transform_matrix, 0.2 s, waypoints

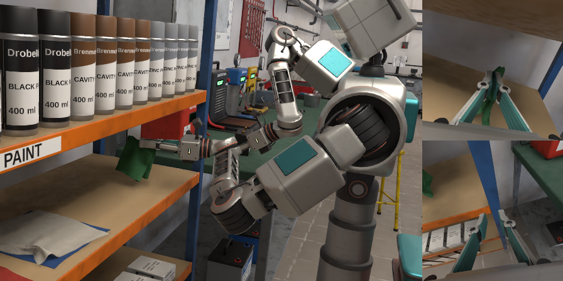R 483 -111 996, 81 -7 -59, -9 -100 0, 26. L 694 118 1057, 97 24 -1, 24 -97 2, 3. Camera 71 1442 1424, 28 -93 -23, -95 -31 9
right matrix: 0.584 -0.086 0.807 0.483 -0.050 -0.996 -0.070 -0.111 0.810 0.001 -0.586 0.996; gripper: 0.026
left matrix: 0.008 0.240 0.971 0.694 0.027 -0.971 0.239 0.118 1.000 0.024 -0.014 1.057; gripper: 0.003

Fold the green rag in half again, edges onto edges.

right matrix: 0.584 -0.086 0.807 0.483 -0.049 -0.996 -0.071 -0.111 0.811 0.001 -0.586 0.996
left matrix: 0.009 0.240 0.971 0.694 0.028 -0.971 0.239 0.118 1.000 0.025 -0.015 1.057; gripper: 0.000
